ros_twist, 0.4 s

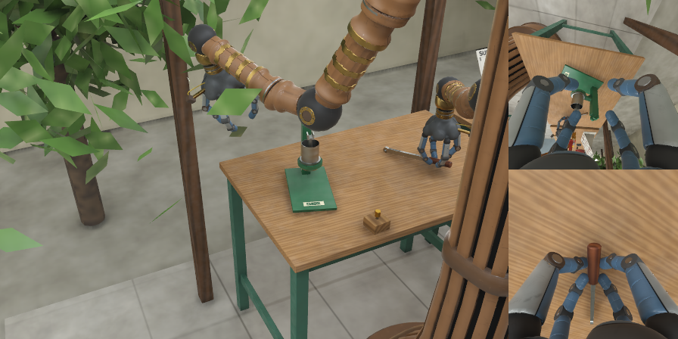R 446 -364 826, 0 0 -100, 47 88 0, 31, tips 0 -25 178, 25 2 178, 1 25 178, -24 -1 177. L 670 338 1119, 2 -33 -95, 67 71 -23, 80, tips 0 50 179, 50 -1 179, 0 -50 179, -50 0 179. Base. Camera -641 1019 1854, 74 -41 -54, -51 -86 -4

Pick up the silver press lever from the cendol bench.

right_twist: {linear: {x: 0.000, y: 0.001, z: -0.024}, angular: {x: -0.01, y: -0.01, z: -0.02}}
right_gripper: {position: 0.016}
right_thumb: {thumb_x: 0.000, thumb_y: 0.000, thumb_z: 0.000}
right_index: {index_x: 0.000, index_y: -0.003, index_z: -0.002}
right_middle: {middle_x: 0.000, middle_y: 0.000, middle_z: 0.000}
right_ring: {ring_x: 0.000, ring_y: 0.000, ring_z: 0.000}
left_twist: {linear: {x: 0.000, y: 0.000, z: 0.000}, angular: {x: 0.00, y: 0.00, z: 0.00}}
left_gripper: {position: 0.080}
left_thumb: {thumb_x: 0.000, thumb_y: 0.000, thumb_z: 0.000}
left_index: {index_x: 0.000, index_y: 0.000, index_z: 0.000}
left_middle: {middle_x: 0.000, middle_y: 0.000, middle_z: 0.000}
left_ring: {ring_x: 0.000, ring_y: 0.000, ring_z: 0.000}
cmd_vel: {linear: {x: 0.000, y: 0.000}, angular: {z: 0.000}}
